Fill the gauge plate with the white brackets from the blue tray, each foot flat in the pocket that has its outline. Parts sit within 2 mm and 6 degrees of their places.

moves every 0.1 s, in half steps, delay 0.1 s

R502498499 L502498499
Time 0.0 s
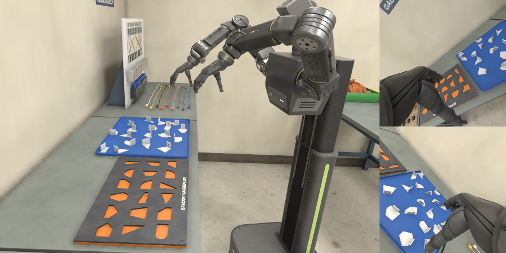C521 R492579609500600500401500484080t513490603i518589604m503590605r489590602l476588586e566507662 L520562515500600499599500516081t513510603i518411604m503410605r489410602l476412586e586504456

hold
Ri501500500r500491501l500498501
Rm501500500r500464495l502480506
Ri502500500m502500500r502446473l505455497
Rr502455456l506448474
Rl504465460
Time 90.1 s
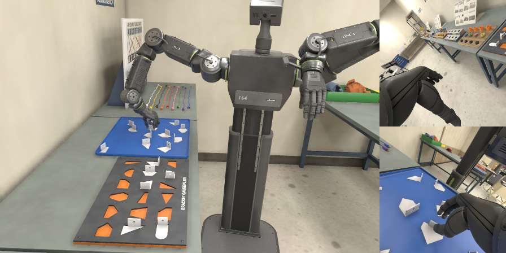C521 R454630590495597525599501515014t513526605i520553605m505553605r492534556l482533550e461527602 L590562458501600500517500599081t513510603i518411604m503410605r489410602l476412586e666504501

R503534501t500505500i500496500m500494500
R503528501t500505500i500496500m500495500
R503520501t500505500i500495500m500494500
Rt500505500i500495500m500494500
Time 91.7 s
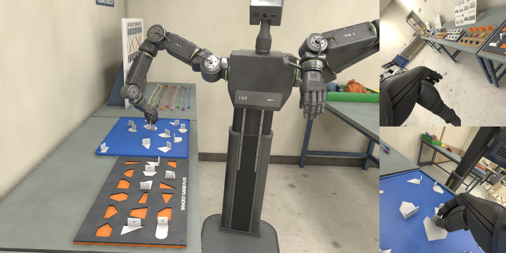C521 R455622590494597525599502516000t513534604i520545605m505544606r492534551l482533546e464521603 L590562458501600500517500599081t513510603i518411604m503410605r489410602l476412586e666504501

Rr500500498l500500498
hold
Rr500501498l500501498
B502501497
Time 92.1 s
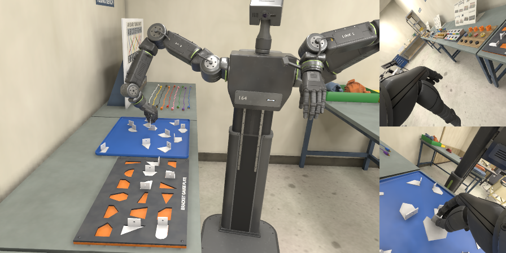C521 R454622590494597525599502515000t513534604i520545605m505544606r492534549l482533544e464521603 L590562458501600500517500599081t513510603i518411604m503410605r489410602l476412586e666504501

B508505487
B516510472
Rr499501499l500501500 B524515458
B531520446
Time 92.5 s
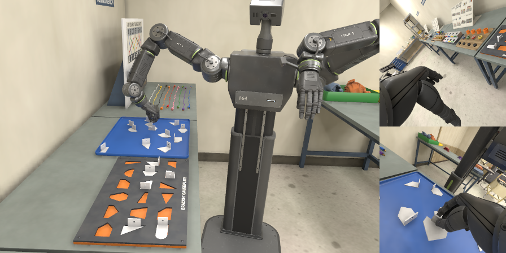C521 R458622593496597525600502508000t513534604i520545605m505544606r492535548l482534543e469521605 L584562452501600499524500597081t513510603i518411604m503410605r489410602l476412586e664504489

B537523437
B542525430
B544525426
B544525426
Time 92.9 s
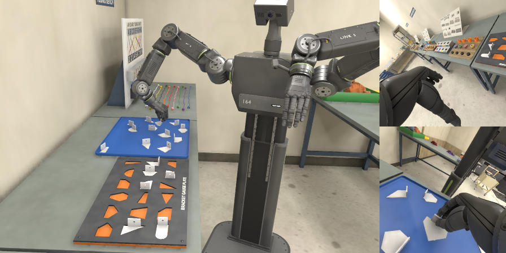C521 R471622598501597526599502488000t513534604i520545605m505544606r491536547l482535543e484521608 L566562434501600500543500590081t513510603i518411604m503410605r489410602l476412586e651504455

B542524429
B538523435
B532520444
B526516456
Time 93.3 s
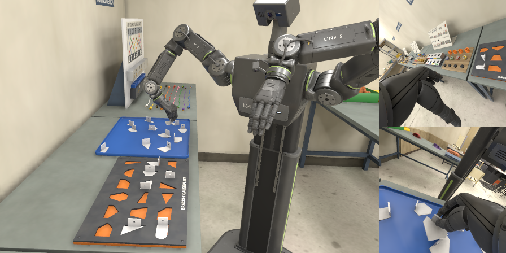C521 R483622600506597525595502469000t513534604i520545605m505544606r491536547l482535543e498521608 L544562421501600500560500580081t513510603i518411604m503410605r489410602l476412586e632504426

B518511469
B509506484
hold
hold
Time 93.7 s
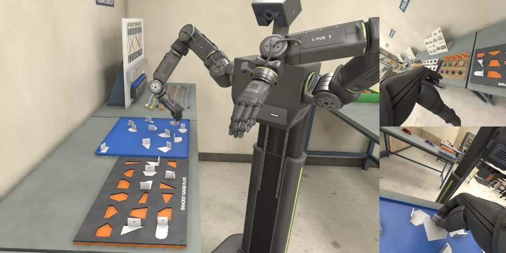C521 R487622600508597525593502463000t513534604i520545605m505544606r491536547l482535543e502521608 L537562419501600500564500577081t513510603i518411604m503410605r489410602l476412586e625504417

hold
hold
hold
hold
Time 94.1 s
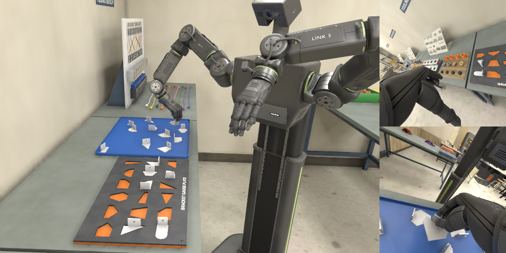C521 R487622601508597525593502463000t513534604i520545605m505544606r491536547l482535543e502521608 L537562419501600499564500577081t513510603i518411604m503410605r489410602l476412586e625504418

hold
hold
hold
hold
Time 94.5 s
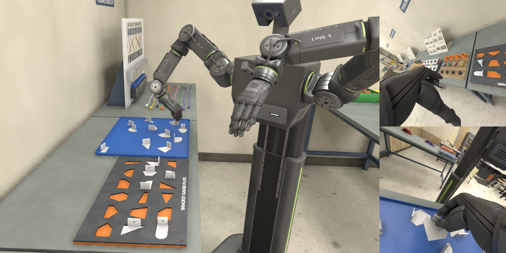C521 R487622601508597525593502463000t513534604i520545605m505544606r491536547l482535543e502521608 L538562419501600499564500577081t513510603i518411604m503410605r489410602l476412586e625504418

hold
R490498480500506500500
R476496460500512500500e477506490
R461496436500526500500e466510483
R451498422498538501500e461516483
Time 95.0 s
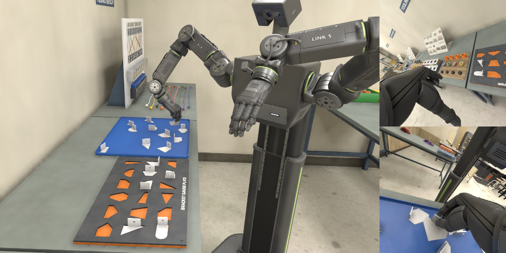C521 R485622598508597524592502461000t513534604i520545605m505544606r491536547l482535543e501521607 L538562419501600499564500577081t513510603i518411604m503410605r489410602l476412586e625504418

R447500411498546501500
R446498407499550503500
R448498407499552503500
R449498406499552503500
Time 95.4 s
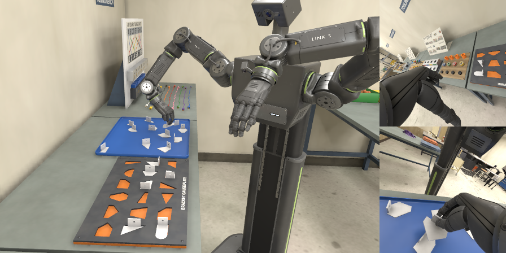C521 R476622583514597522579502439000t513534604i520545605m505544606r491536547l482535543e494525605 L537562419501600499564500577081t513510603i518411604m503410605r489410602l476412586e625504418

R451498403499552503500
R451498403499552503500
R452498403498552501500
R454496402498552501500t500513495i498493497m500494497
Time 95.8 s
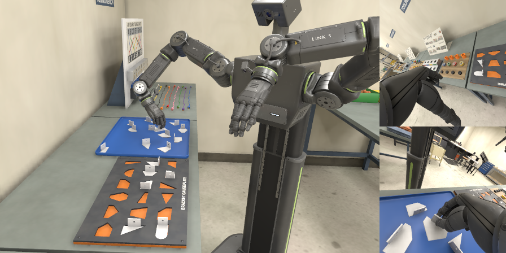C521 R468622568519597517559503419000t513534604i520545605m505544606r491536547l482535543e490530603 L537562419501600499564500577081t513510603i518411604m503410605r489410602l476412586e625504418

R456496401499552503500
R458498400499552503500
R460498400499554503500
R462498399499554503500
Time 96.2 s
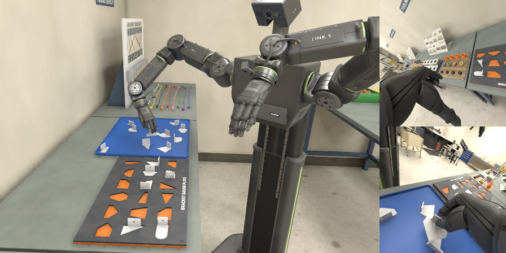C521 R460622552522597512534503406000t513534604i520545605m506544606r491536547l482535543e487534602 L537562419501600499564500577081t513510603i518411604m503410605r489410602l476412586e625504418

R464496398499554503500
R466496398499552503500
R467496397499552503500
R469496396499552503500
